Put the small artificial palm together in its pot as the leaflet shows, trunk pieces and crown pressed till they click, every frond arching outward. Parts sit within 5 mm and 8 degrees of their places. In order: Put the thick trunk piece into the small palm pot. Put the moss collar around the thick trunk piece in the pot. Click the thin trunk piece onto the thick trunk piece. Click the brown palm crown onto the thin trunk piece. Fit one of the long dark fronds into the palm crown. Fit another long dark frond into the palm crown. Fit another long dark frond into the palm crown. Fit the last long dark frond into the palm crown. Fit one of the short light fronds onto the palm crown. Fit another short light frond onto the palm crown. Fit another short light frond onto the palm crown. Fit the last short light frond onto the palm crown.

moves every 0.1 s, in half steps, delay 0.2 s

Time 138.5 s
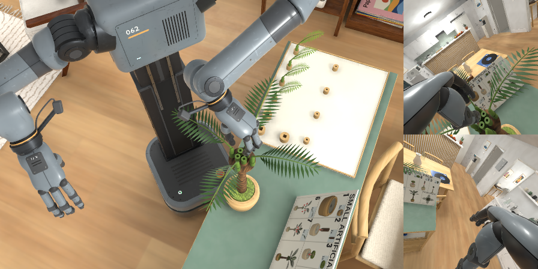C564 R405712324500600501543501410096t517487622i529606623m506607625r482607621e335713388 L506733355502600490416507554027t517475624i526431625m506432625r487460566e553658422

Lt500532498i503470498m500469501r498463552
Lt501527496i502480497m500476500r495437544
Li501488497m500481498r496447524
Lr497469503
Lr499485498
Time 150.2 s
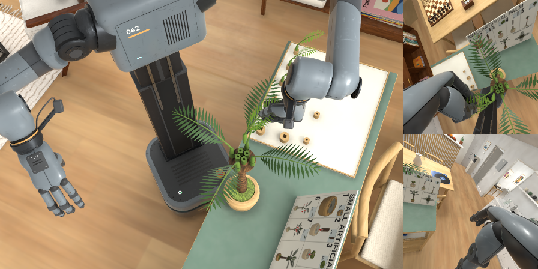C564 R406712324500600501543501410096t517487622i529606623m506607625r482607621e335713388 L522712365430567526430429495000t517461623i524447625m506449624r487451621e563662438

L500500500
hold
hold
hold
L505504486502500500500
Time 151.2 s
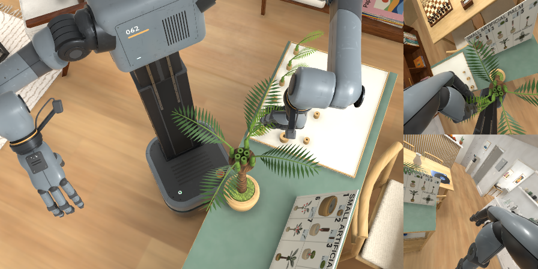C564 R405712324500600501543501410096t517487622i529606623m506607625r482607621e335713388 L523714361430566527430429494000t517461623i524447625m506448624r487451621e562663434

hold
L500502502
hold
hold
hold
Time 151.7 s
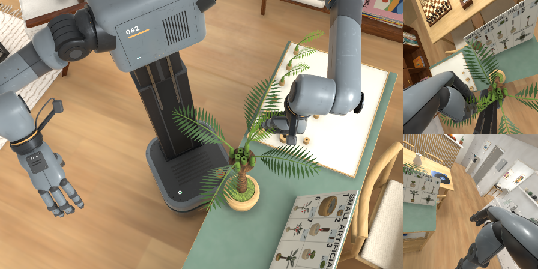C564 R405712324500600501543501410096t517487622i529606623m506607625r482607621e335713388 L524718360430566527430429494000t517461623i524447625m506448624r487451621e562665433

L500504502500500498500
L500508502500502498500
L500510502
L500510500
L502512500
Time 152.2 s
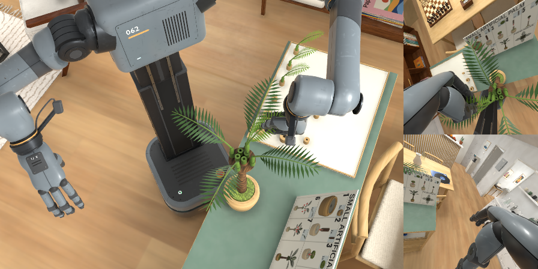C564 R405712324500600501543501410096t517487622i529606623m506607625r482607621e335713388 L524719360431567527429429494000t517461623i524447625m506448624r487451621e562665433

L502512500m500505498r500505497
L500510502
L500510502
L500510502
L500510500
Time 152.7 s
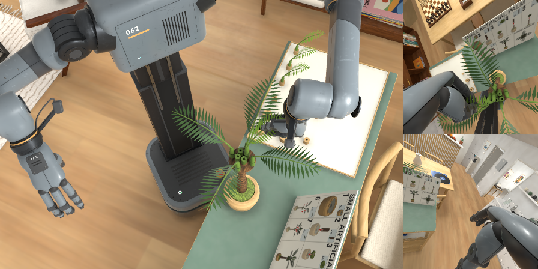C564 R405712324500600501543501410096t517487622i529606623m506607625r482607621e335713388 L524722361431567527429429495000t517461623i524447625m506448624r487451621e563666433

L498512500
L498512500
hold
hold
hold
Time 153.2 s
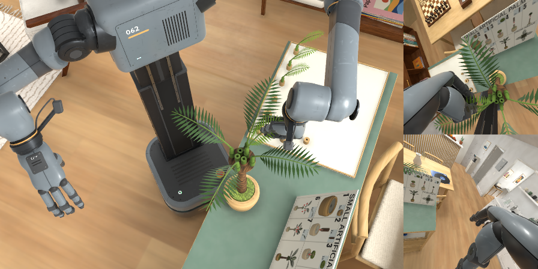C564 R405712324500600501543501410096t517487622i529606623m506607625r482607621e335713388 L524725360431567527429429495000t517461623i524447625m506448624r487451621e563667433

hold
Lt503477490i499516493m500503498r500503498
L500500500t501492497i500506498m500501499r500501499
Lt500501500i500499500m500499500r500499500
Lt500501500i500499500m500499500r500499500
L498500500t500501500i500498500m500498500r500498500
Lt500501500i500498500m500497500r500497500
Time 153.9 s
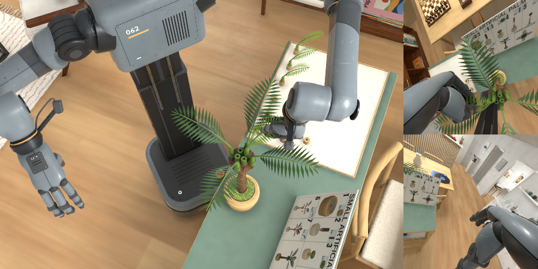C564 R405712324500600501543501410096t517487622i529606623m506607625r482607621e335713388 L524725361431567527429429495000t517462623i524446625m506448624r487450621e563667433

Lt500505500i501492500m500493500r499493500
L500500500t500512500i501487499m500488501r499490500
Lt500510500i501490499
Lt500505500r499490500
Li500499500
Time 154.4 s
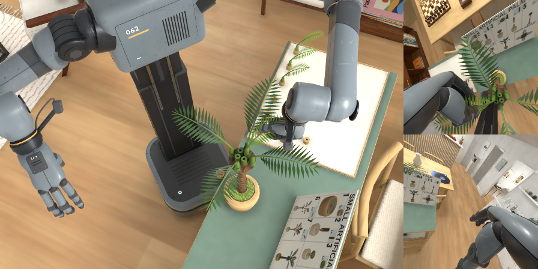C564 R405712324500600501543501410096t517487622i529606623m506607625r482607621e335713388 L523725360431567527429429495017t517470623i525436625m506438624r486441620e563667432

hold
hold
L502500502
hold
hold
hold
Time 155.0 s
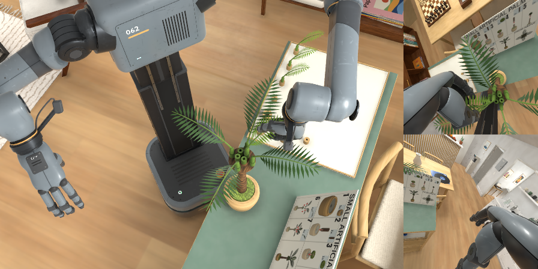C564 R405712324500600501543501410096t517487622i529606623m506607625r482607621e335713388 L524725361431567527429429495023t517473623i525433624m506434625r486433621e563667433

L514484493e496490498
L533468486e492484496
L545458481e492490494
L551454481t500503500i500497500m500497500r500497500e492494492
L551456483498500502500t500505500i500495500m500494500r500495500
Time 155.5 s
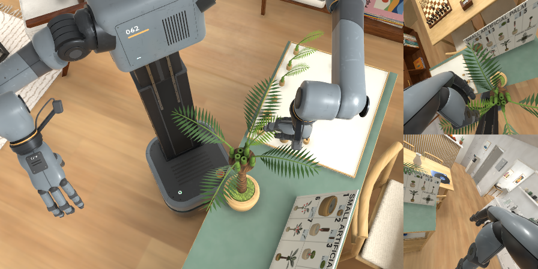C564 R405712324500600501543501410096t517487622i529606623m506607625r482607621e335713389 L528720359431567527429429494023t517473623i525433624m506434625r486433621e562665432

L547468491496502502500
L548494509492508504500
L550522531490514505500
L551550553494516506500
L552572569500518504500
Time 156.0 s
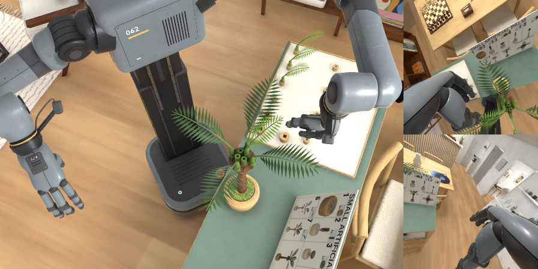C564 R405712324500600501543501410096t517487622i529606623m506607625r482607621e335713388 L542714357430566527431428500033t517477623i526429624m506428625r485428621e562665433

L548584575504518504500
L542590574506518502500e519520553
L534588576506516502500e515518549
L530584576504516502500e511514549
L530582580504516500500
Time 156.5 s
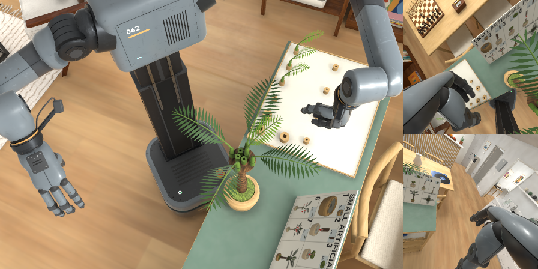C564 R406712324500600501543501410096t517487622i529606623m506607625r482607621e335713388 L555735377433563540435425511033t517478623i526429624m506428625r485428621e569671448

L532582580504516500500
L531582582504514498500
L527580584504514498500
L525578586504516498500
L525578586502516498500
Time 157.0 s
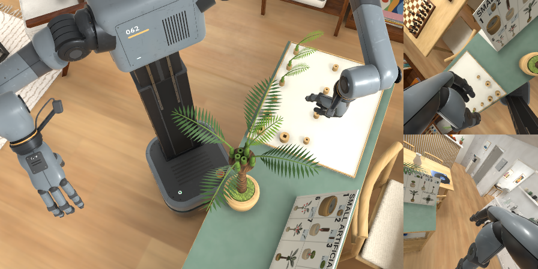C564 R405712324500600501543501410096t517487622i529606623m506607625r482607621e335713388 L563757399440561551437424517033t517478623i526429624m506428625r485428621e571675461

L523576587502516496500
L521574589502518496500
L519572591500518496500
L517570597500518496500
L513570597500520496500
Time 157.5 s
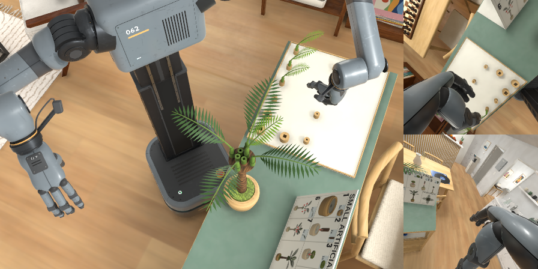C564 R405712324500600501543501410096t517487622i529606623m506607625r482607621e335713388 L569778424450561562439425526033t517478623i526429624m506428625r485428621e571679472

L509570593498522496500
L503564584496522496500
L498556574496520498500
L493540552496512500500
L490526533498506500500
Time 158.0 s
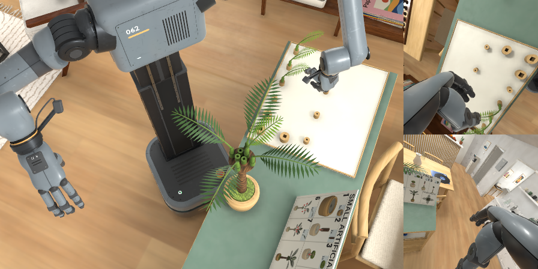C564 R405712324500600501543501410096t517487622i529606623m506607625r482607621e335713388 L572797449465563569443427538033t517478623i526429624m506428625r485428621e570680481

L495514516
hold
L500500500
hold
L498502504t500497500i500502500m500504499r500502500
L493512518t500495500i500504500m500505499r500504500
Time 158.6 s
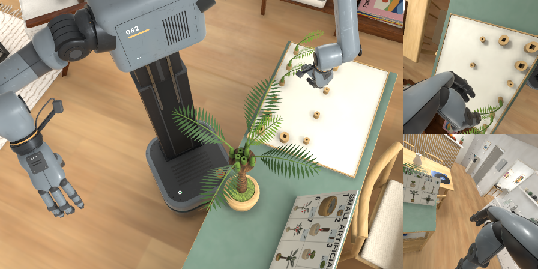C564 R405712324500600501543501410096t517487622i529606623m506607625r482607621e335713388 L571802455468564570445427541033t517478623i526429624m506428625r485428621e569681483

L488524531500498500500i500504500m500505500
L486534539i500501500m500501500r500503500e502504494
L486536541t501489498i500505499m500502500
L486534535t500499500i500501500m500501500
L484530533t500493498i500505499m500503499
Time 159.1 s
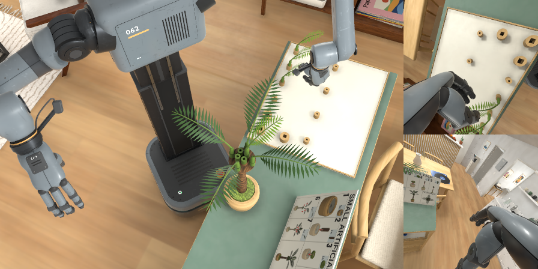C564 R405712324500600501543501410096t517487622i529606623m506607625r482607621e335713388 L568808463467564570445427541024t517473623i525432624m506433624r486432621e570682482

L489524525t499505501i500499501m500500501
L493516520m500499500
L495508512
hold
hold
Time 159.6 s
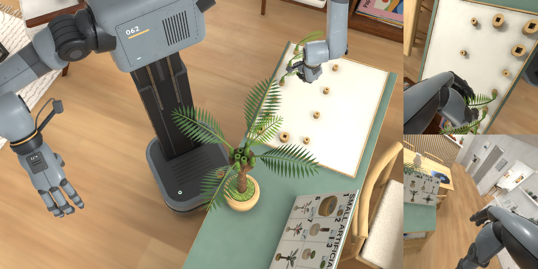C564 R405712324500600501543501410096t517487622i529606623m506607625r482607621e335713388 L565814469467564570445427541020t517470623i525434625m506434625r486433621e570684481

Lt500498500i500504500m500502500r500502500
Lt500495500i499506500m500504500r500504500
L500500500i499506499m500504500
Lt500496500i499506499m500504500r500504500
Lt500496500i499506500m500504500r500504500
Lt500496500i500504500m500504500r500504500
